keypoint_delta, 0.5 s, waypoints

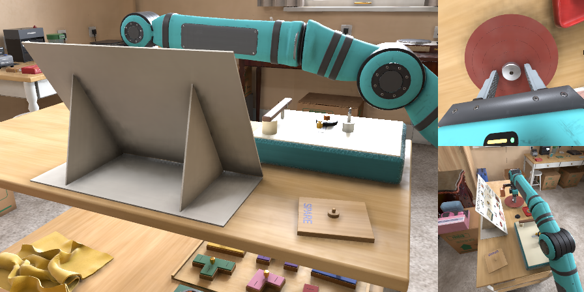R -178 300 961, 0 100 0, 88 0 -47, 56. Camera 341, -1 36 93, 100 2 0

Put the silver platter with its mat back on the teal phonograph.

R500497500548500475452500526
